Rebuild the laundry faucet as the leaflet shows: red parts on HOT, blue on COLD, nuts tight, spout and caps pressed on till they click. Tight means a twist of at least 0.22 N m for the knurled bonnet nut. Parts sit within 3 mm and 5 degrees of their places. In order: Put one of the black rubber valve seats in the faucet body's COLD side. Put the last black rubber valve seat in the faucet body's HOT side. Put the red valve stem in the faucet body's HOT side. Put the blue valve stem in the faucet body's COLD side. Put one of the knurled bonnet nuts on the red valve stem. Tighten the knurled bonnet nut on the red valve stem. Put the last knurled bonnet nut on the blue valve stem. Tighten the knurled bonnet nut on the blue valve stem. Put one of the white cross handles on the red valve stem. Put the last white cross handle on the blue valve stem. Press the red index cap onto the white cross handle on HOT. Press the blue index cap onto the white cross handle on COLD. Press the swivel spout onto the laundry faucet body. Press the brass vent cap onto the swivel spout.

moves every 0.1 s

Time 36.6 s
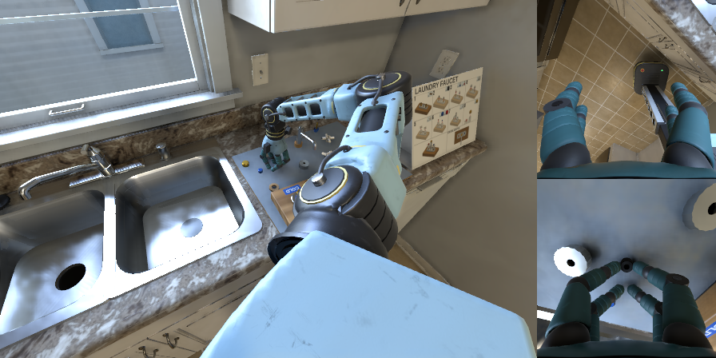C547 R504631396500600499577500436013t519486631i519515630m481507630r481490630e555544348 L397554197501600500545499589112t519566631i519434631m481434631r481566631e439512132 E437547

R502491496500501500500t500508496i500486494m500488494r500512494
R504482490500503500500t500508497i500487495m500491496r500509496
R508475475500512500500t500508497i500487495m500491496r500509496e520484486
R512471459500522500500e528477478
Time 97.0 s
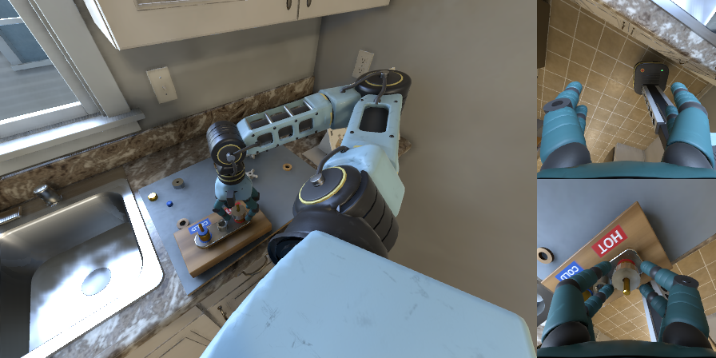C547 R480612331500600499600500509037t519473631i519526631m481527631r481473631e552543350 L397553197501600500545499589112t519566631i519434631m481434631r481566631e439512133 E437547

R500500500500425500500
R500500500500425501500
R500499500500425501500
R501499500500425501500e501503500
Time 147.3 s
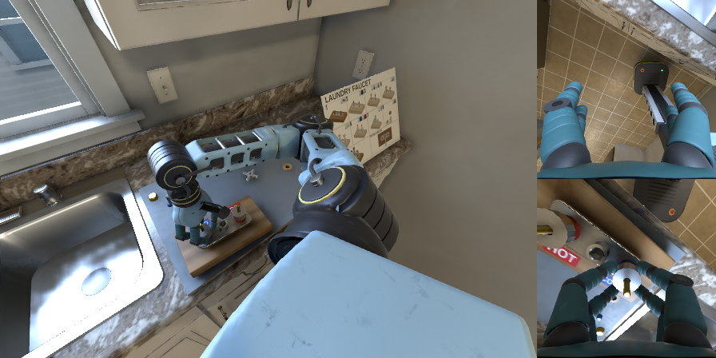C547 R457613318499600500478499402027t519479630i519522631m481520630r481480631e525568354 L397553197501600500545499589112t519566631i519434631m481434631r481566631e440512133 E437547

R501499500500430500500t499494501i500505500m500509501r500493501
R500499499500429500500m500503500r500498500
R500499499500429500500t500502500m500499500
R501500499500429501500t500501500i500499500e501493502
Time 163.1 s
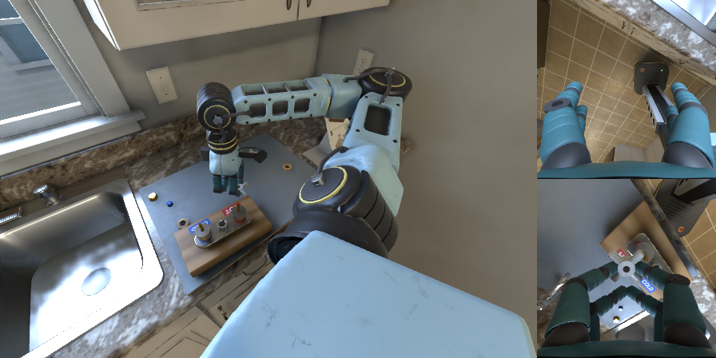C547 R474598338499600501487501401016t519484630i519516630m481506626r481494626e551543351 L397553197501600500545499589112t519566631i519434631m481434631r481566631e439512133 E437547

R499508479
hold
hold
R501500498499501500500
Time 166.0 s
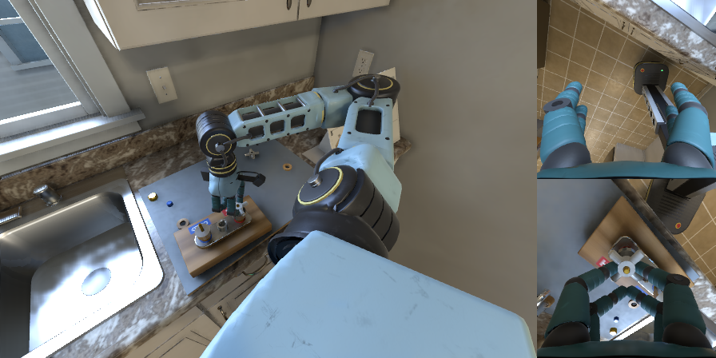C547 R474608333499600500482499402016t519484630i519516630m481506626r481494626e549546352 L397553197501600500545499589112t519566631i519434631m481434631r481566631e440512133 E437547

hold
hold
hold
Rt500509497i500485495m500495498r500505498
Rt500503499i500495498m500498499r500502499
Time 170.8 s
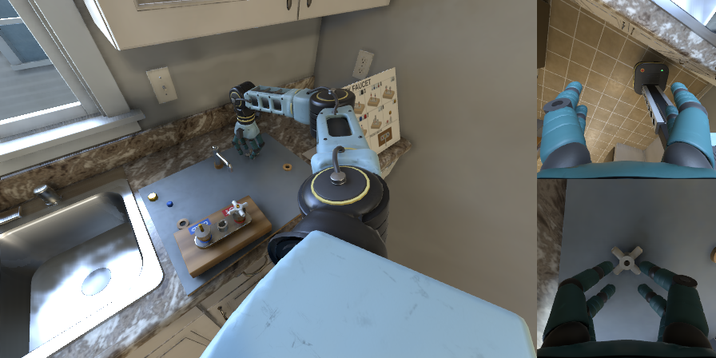C547 R480625408500600499587499451033t519475631i519524631m481524631r481476631e533554356 L397553197501600500545499589112t519566631i519434631m481434631r481566631e440512133 E437547

hold
hold
R501504498e500496500
R501509498500501501500e499498500
R501512499
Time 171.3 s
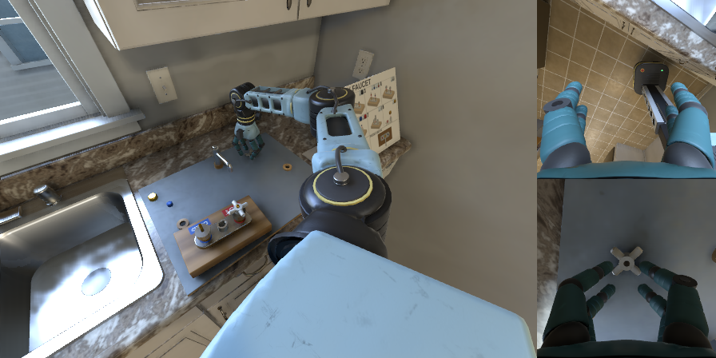C547 R480626407500600499587500451033t519475631i519524631m481524631r481476631e533554356 L397553197501600500545499589112t519566631i519434631m481434631r481566631e440512133 E437547

R501512499
R501509499
hold
hold
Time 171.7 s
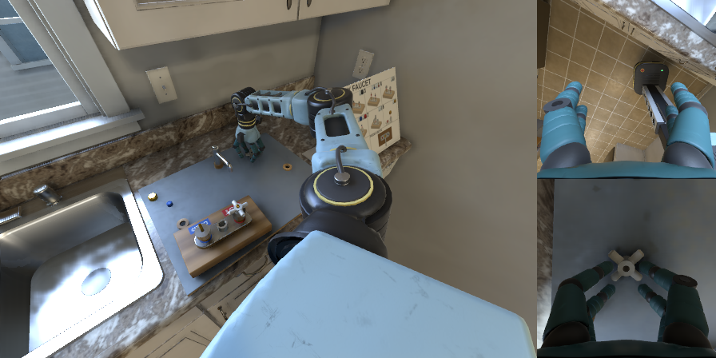C547 R480629407499600499587500450033t519475631i519524631m481524631r481476631e533554356 L397553197501600500545499589112t519566631i519434631m481434631r481566631e440512132 E437547

Rt500506500i500495500m500494500r500506500
Rt500505500i500496500m500496500r500504500
Rt500505499i500493499m500492498r500508498
Rt500505500i500496500m500495500r500505500
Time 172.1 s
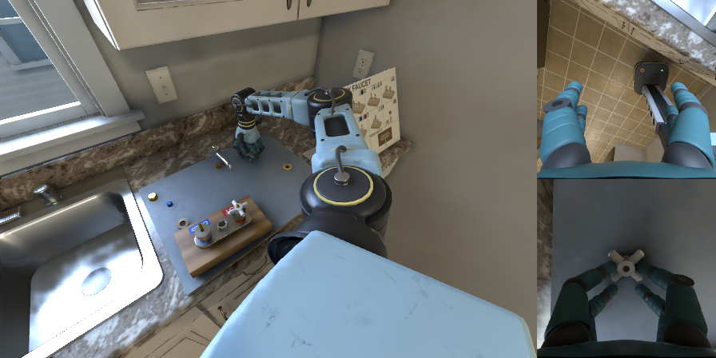C547 R480629407499600499587500450024t519480631i519520631m481520631r481480631e533554356 L397553197501600500545499589112t519566631i519434631m481434631r481566631e440512133 E437547

Rt500505500i500496500m500495500r500505500
Ri500496501m500497501
Rt500502499i500498499m500498499r500502499
Rt500506497i500490496m500492496r500508496
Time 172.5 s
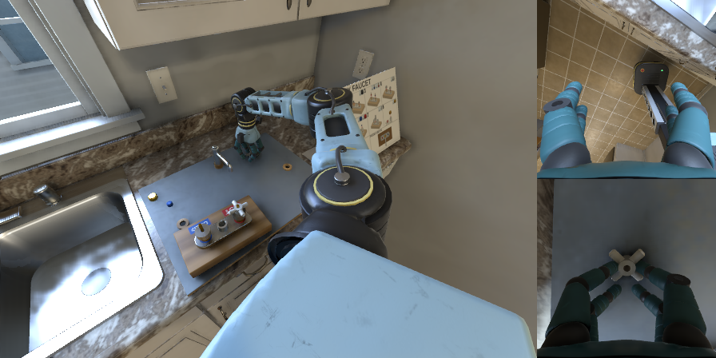C547 R480629407499600499587500450019t519483631i519518631m481515631r481485631e533554356 L397553197501600500545499589112t519566631i519434631m481434631r481566631e440512133 E437547

Rt500511495i500483492m500485493r500515493
Rt500512495i500481492m500484493r500516493
Rt500512496
Rm500492497r500508497
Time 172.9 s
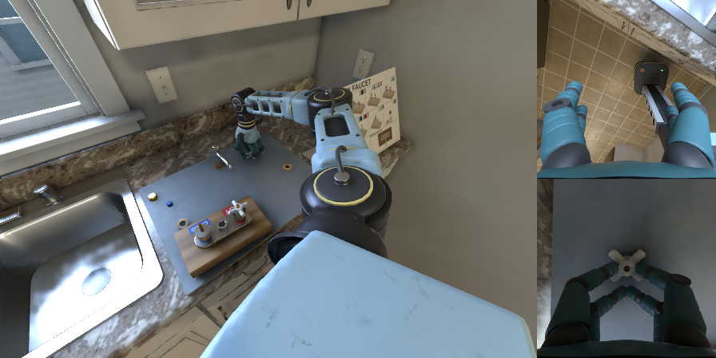C547 R480629407499600499587500450016t519485630i519517630m481506627r481494627e533554356 L397553197501600500545499589112t519566631i519434631m481434631r481566631e440512132 E437547

Rt500510497i500484494m500495498r500505498
R500497499t500504499i500492498m500502501r500498501
R500488496
R499476490500499500500
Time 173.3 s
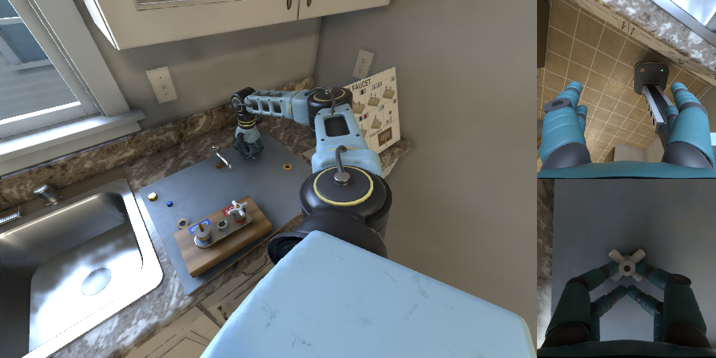C547 R480629407499600499587500450017t519484631i519518631m481508628r481493628e533554356 L397553197501600500545499589112t519566631i519434631m481434631r481566631e440512132 E437547

R496463474500497500500
R492454457500496500500t500506498i500490497m500499500r500501500
R487451439500494500500t500507498i500488496m500497499r500503499
R484452426500493500500t500508497i500486495m500495498r500505498
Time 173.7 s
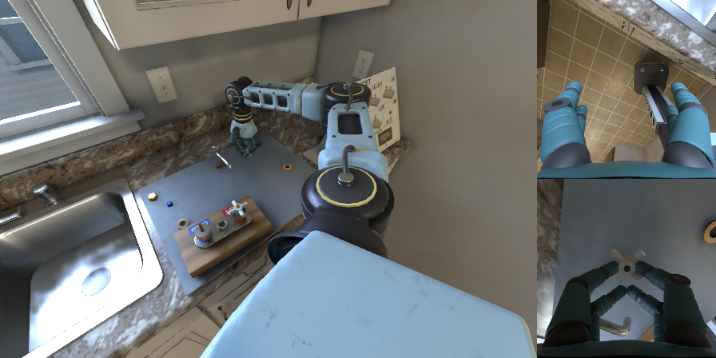C547 R478616397499600500589501454017t519484631i519517631m481507628r481493628e541550354 L397553197501600500545500589112t519566631i519434631m481434631r481566631e440512132 E437547

R481459418499492499500t500510496i500484494m500494497r500506497
R480468414499492499500t500511496i500483493m500493497r500507497
R478477412499491499500t500512496i500481492m500491496r500509496
R478482410499491500500
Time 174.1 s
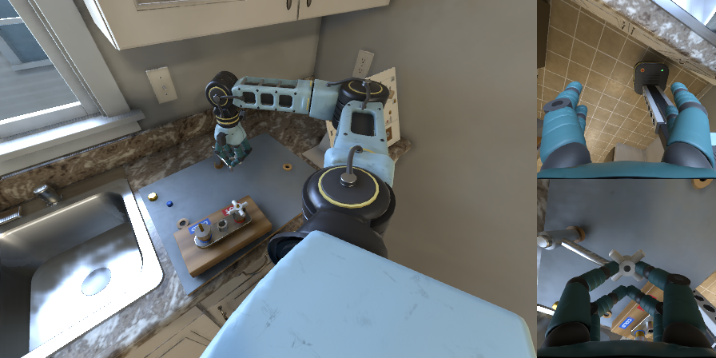C547 R471605371499600501592501461016t519485631i519517631m481506627r481494627e546549353 L397553197501600500545500589112t519566631i519434631m481434631r481566631e439512133 E437547

R478484408498491500500r500508496
R478484407498491500500
R479485406498491499500
R480487407498491499500e456500510 Le500500499
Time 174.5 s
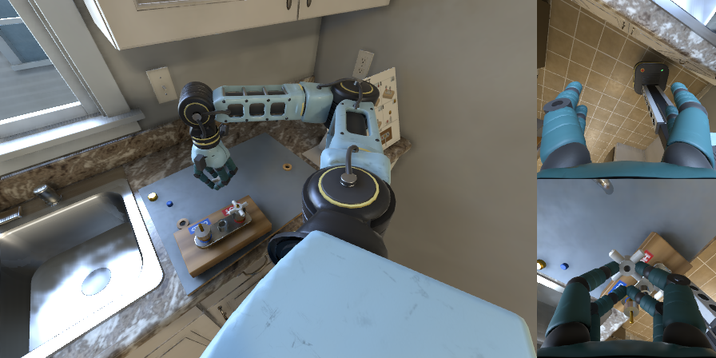C547 R464600343499600501596501471016t519485631i519517631m481506628r481494627e540549355 L397553197501600500545500589112t519566631i519434631m481434631r481566631e439512133 E437547

R482489412499491500500
R483492420499492500500
R488500438499493500500
R492508458
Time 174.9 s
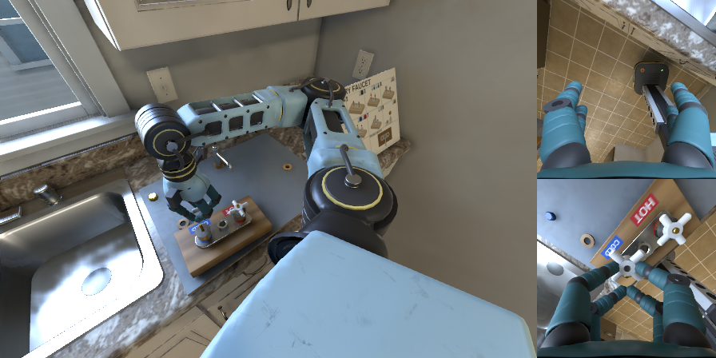C547 R459598318500600501598500479016t519485631i519517631m481506628r481494627e524549357 L397553197501600500545499589112t519566631i519434631m481434631r481566631e440512133 E437547

R497509477
hold
hold
R501501498499500500500
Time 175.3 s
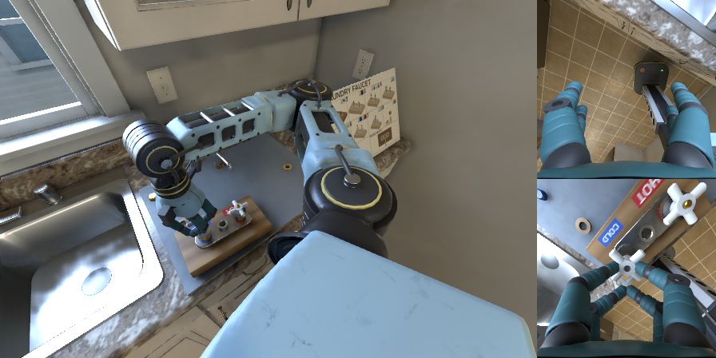C547 R458600312500600500598500481016t519485631i519517631m481506628r481494627e520550357 L397553197501600500545499589112t519566631i519434631m481434631r481566631e440512133 E437547

hold
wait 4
R501500500
R500501499
R500503499
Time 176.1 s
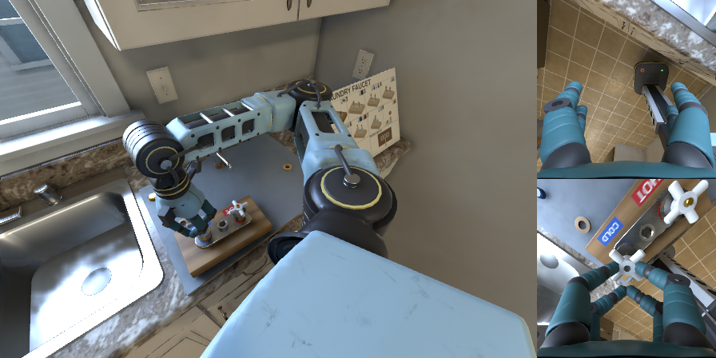C547 R458600312500600499598500481016t519485631i519517631m481506628r481494627e520551357 L397553197501600500545499589112t519566631i519434631m481434631r481566631e440512133 E437547

R501505499
R501506500
R501507500
R501507500
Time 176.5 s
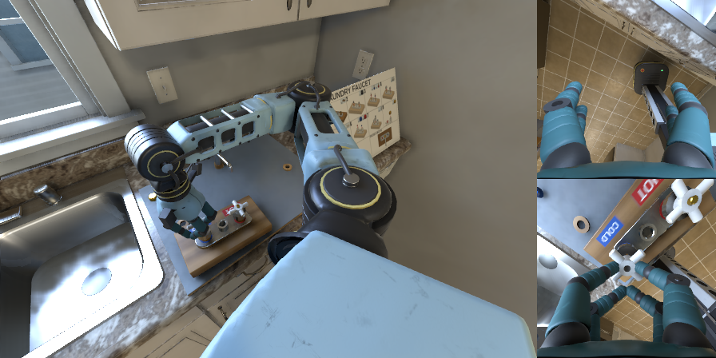C547 R458602312500600499598500481016t519485631i519517631m481506628r481494627e520551357 L397553197501600500545499589112t519566631i519434631m481434631r481566631e440512133 E437547

R501507500t500510496i500484494m500495497r500505497
R501507499t500506498i500490497m500501500r500499500
R501506500t500505498i500492497m500502501r500498501
R501506500
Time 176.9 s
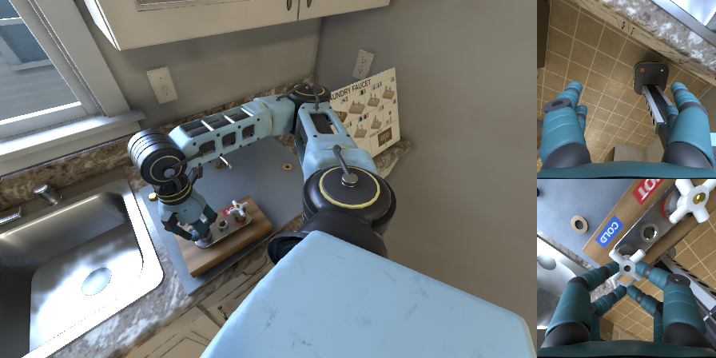C547 R457604312500600499598500481016t519485631i519518631m481507628r481493628e520552357 L397553197501600500545499589112t519566631i519434631m481434631r481566631e440512133 E437547

R501506500
R501507499
R501507499
R501507499
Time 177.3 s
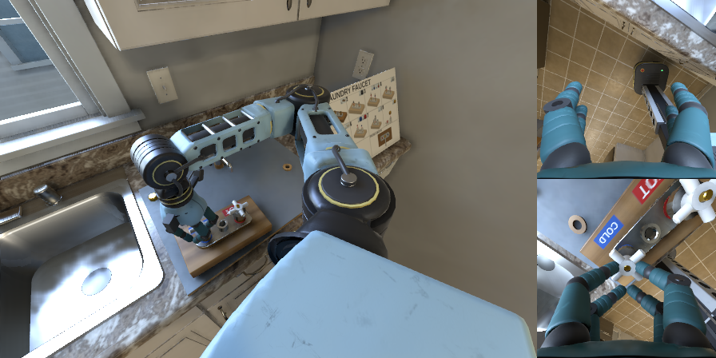C547 R457607312500600499598500481017t519485631i519518631m481508629r481492628e520553357 L397553197501600500545499589112t519566631i519434631m481434631r481566631e440512133 E437547

R501506500
hold
R501502500
hold
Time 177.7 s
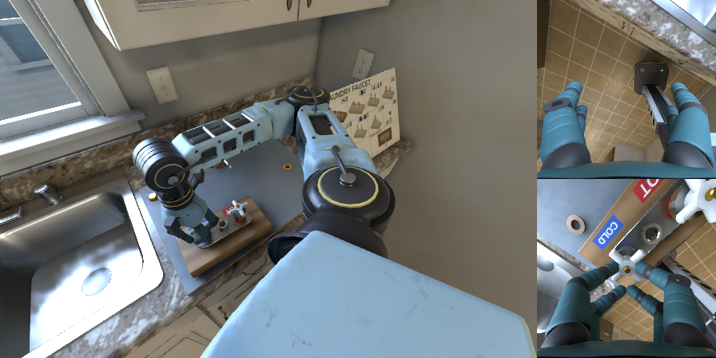C547 R457608312500600499598500481017t519485631i519518631m481508629r481492628e520553357 L397553197501600500545499589112t519566631i519434631m481434631r481566631e440512133 E437547

hold
Rt500504499i500493498m500499500r500501500
Rt500501500i500498500
Rt500499500i500501500m500501500r500499500
Rt500497500i500503500m500504500r500496500
Rt500495500i500505500m500506500r500494500
Rt500491500i500509500m500512502r500488502
Rt500494500i500506500m500512502r500488502
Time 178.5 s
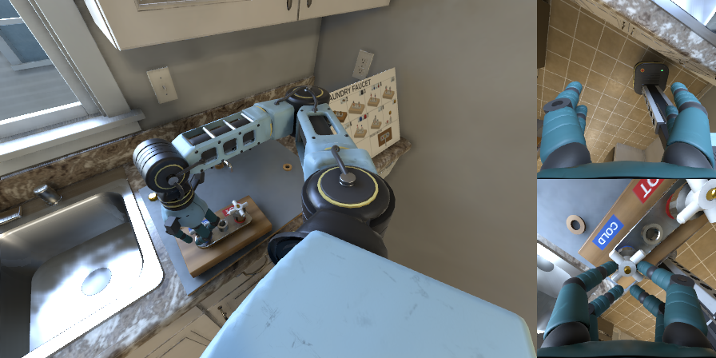C547 R457609312500600499598500481028t519479631i519523631m481514629r481486629e520553357 L397553197501600500545499589112t519566631i519434631m481434631r481566631e440512133 E437547

Ri500501500m500510502r500490502
R502498499r500494501
R502487499
R505476503m500500501r500499500
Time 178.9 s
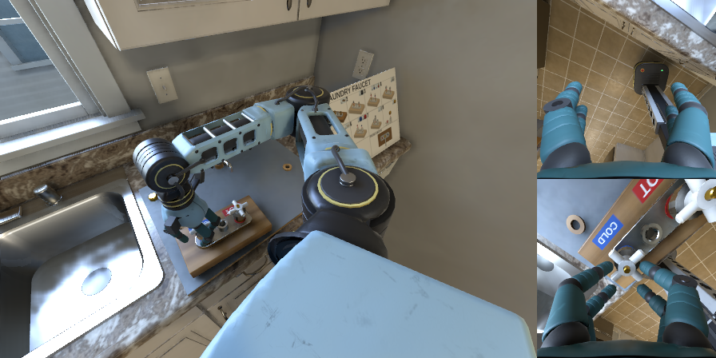C547 R458608312500600499598500481033t519475631i519525631m481523631r481477631e520553357 L397553197501600500545499589112t519566631i519434631m481434631r481566631e440512133 E437547

R518471517500504500500t500504499i500495499m500494499r500506499
R535475534500508500500t500503500i500498500m500499500r500501500
R551482549500512500500t500504499i500493499m500493498r500506499
R562491557500515500500t500499500i500501500m500501500r500499500
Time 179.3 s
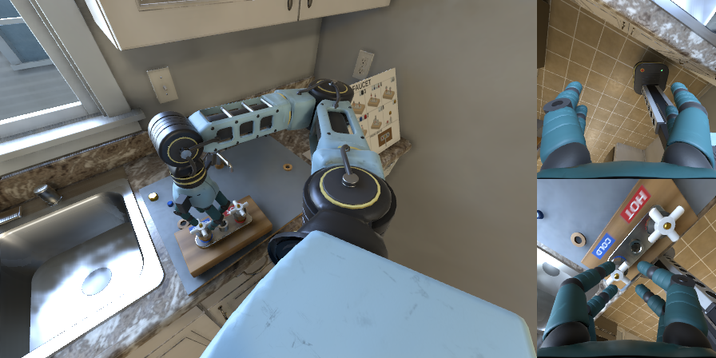C547 R466600320499600499597500475026t519479630i519521631m481520631r481480630e534549356 L397553197501600500545499589112t519566631i519434631m481434631r481566631e440512133 E437547

R569500557500516499500t500499501i500501501r500498501
R573509553500516499500t500499501i500502501m500504501e590490454
R575518549500516499500
R577526546501516499500
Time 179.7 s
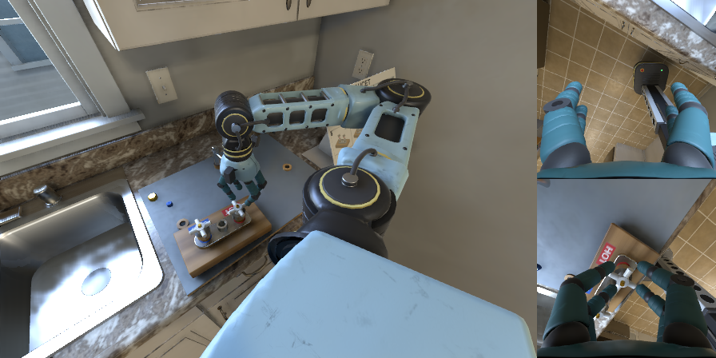C547 R486601338499600498591500459028t519478631i519522631m481522631r481478631e562546344 L397553197501600500545499589112t519566631i519434631m481434631r481566631e439512133 E437547

R579532542501517499500
R581535540501516499500e550488437
R583536536501516499500e538489441
R584535533501516499500e530490446
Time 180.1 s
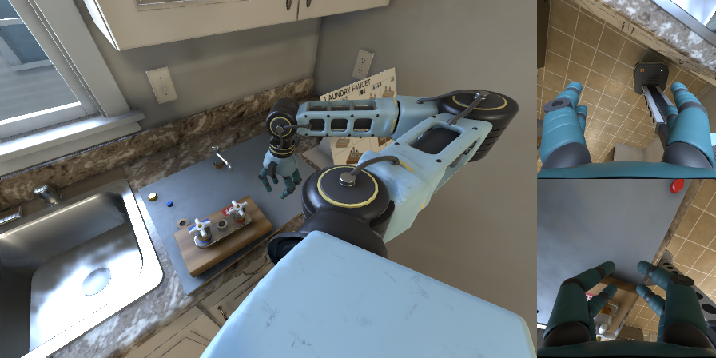C547 R510612351499600498582500443028t519478631i519522631m481522631r481478631e580542325 L397553197501600500545499589112t519566631i519434631m481434631r481566631e439512133 E437547

R581534528501515499500e522493453
R574532523501514499500e516496462
R558530517501511499500
R539527511
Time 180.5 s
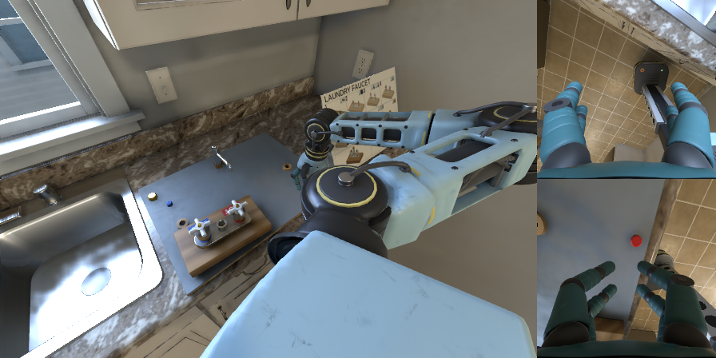C547 R532622360499600499573500431028t519478631i519522631m481522631r481478631e586540312 L397553197501600500545499589112t519566631i519434631m481434631r481566631e439512133 E437547

R522519506
hold
hold
hold
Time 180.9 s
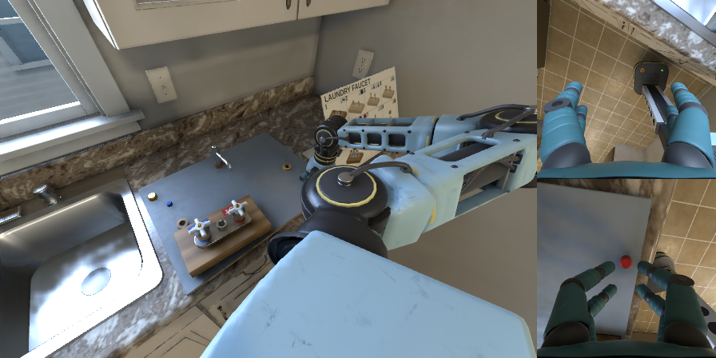C547 R537626361499600499571500429028t519478631i519522631m481522631r481478631e586540311 L397553197501600500545499589112t519566631i519434631m481434631r481566631e439512133 E437547

R501500499
hold
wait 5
R499500500
hold
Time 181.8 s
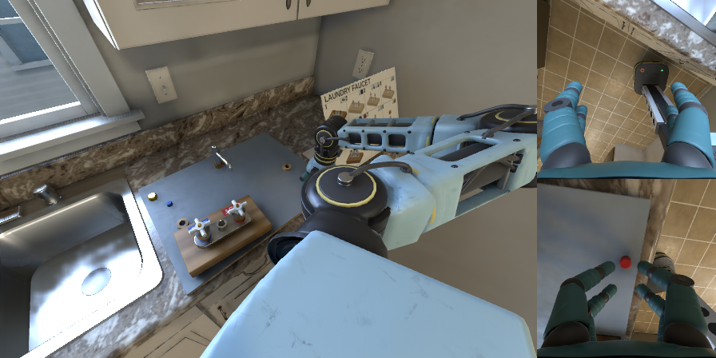C547 R538627361499600499571500429028t519478631i519522631m481522631r481478631e586540311 L397553197501600500545499589112t519566631i519434631m481434631r481566631e439512133 E437547

hold
hold
hold
R499507499
R497513499500501500500
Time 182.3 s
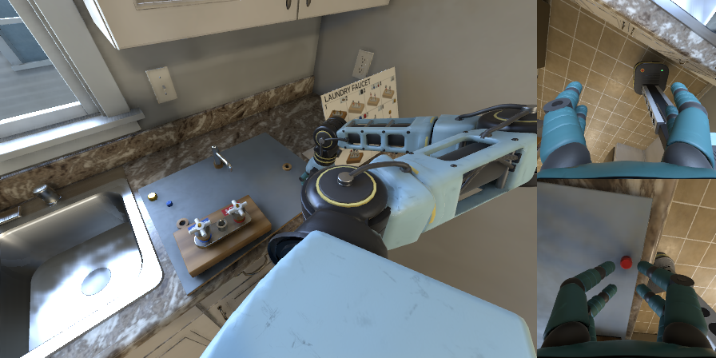C547 R537628361499600499571500429028t519478631i519522631m481522631r481478631e586540312 L397553197501600500545499589112t519566631i519434631m481434631r481566631e439512133 E437547

R497513499
hold
hold
hold
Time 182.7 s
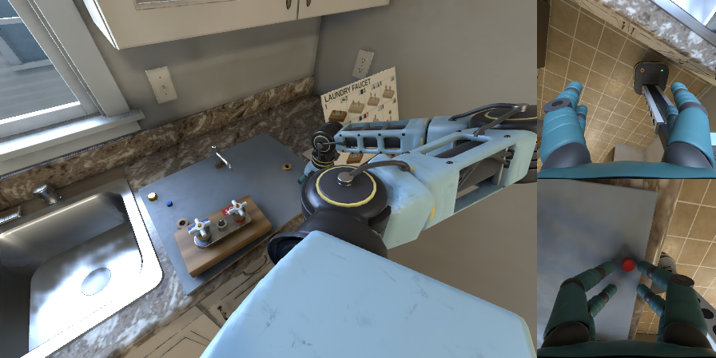C547 R536630361500600499570500429028t519478631i519522631m481522631r481478631e585541313 L397553197501600500545499589112t519566631i519434631m481434631r481566631e439512133 E437547

R501500499
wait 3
R501500499
R502500499
R502501499
R501503500
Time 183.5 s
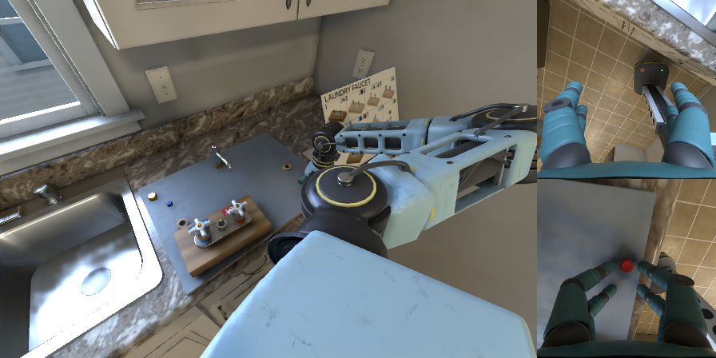C547 R537630361499600499570500429028t519478631i519522631m481522631r481478631e586541313 L397553197501600500545499589112t519566631i519434631m481434631r481566631e439512133 E437547

hold
hold
hold
Rt500506500i500493500m500494500r500506500
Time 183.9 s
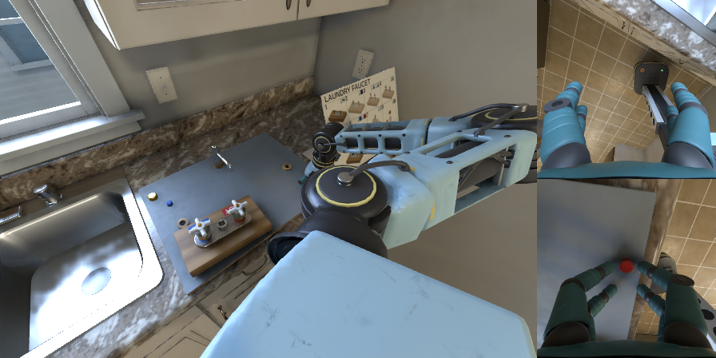C547 R537631361499600500570500429028t519478631i519522631m481522631r481479631e586541314 L397553197501600500545499589112t519566631i519434631m481434631r481566631e439512133 E437547

Rt500503500i500496499m500497499r500503499
Rt500506498i500488496m500490497r500510497
Rt500509496i500481493m500485494r500515494
Rt500510496i500479492m500484494r500516494
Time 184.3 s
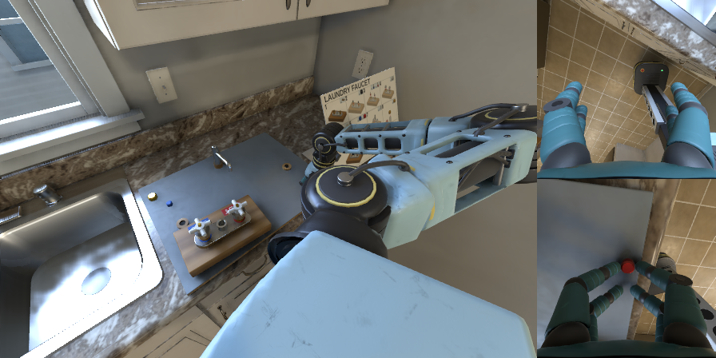C547 R537631361500600499570500429015t519487628i519518631m481510628r481490627e585541314 L397553197501600500545499589112t519566631i519434631m481434631r481566631e439512133 E437547

Rr500510496
Rt500503499i500483493m500495498
Rt500507498i500480492m500493497r500507497
hold
hold
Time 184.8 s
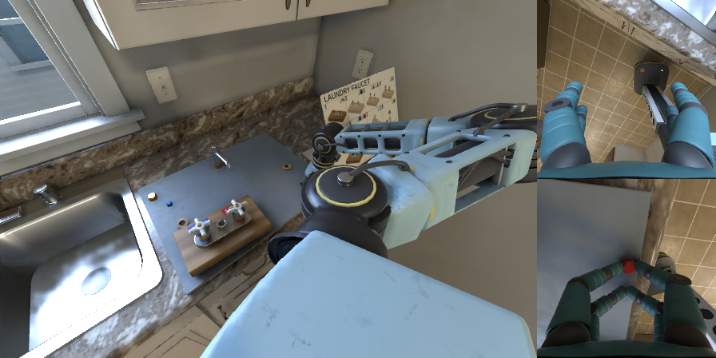C547 R537631361500600499570499428013t519489628i519518630m481506626r481494626e585541314 L397553197501600500545499589112t519566631i519434631m481434631r481566631e439512133 E437547

R496491501
R491481501501501500500e501500497
R475473500501507500500t500505498i500478491e499501504
R459470497500515500500t500509497i500481492m500492497r500508497e494505516
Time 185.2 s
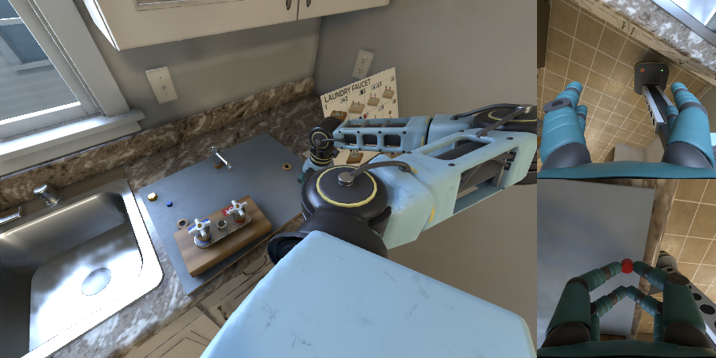C547 R533626361500600500567500426012t519487629i519515630m481506626r481494626e586541313 L397553197501600500545500589112t519566631i519434631m481434631r481566631e439512133 E437547

R443469492500522500500
R433467488500527500500i500483493
R428466482500529500500
R426465477500530501500
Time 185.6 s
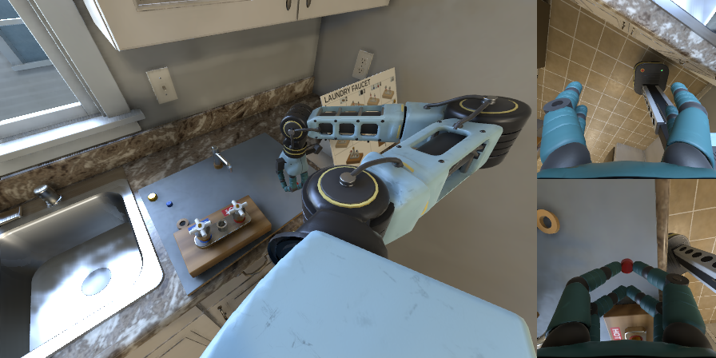C547 R512616357500600500544500410012t519487629i519515630m481506627r481494627e581543323 L397553197501600500545500589112t519566631i519434631m481434631r481566631e439512133 E437547

R427465471500530501500e465510548
R430465466500530501500e458512549
R433466460500530501500
R436467457500530501500
